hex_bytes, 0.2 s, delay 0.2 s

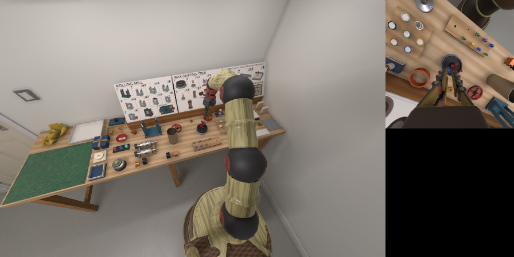R 104 737 700, -10 99 -10, -64 -14 -76, 12. Camera 890, 0 79 62, 100 0 0

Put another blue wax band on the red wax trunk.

858A178DF85B83A50ED25
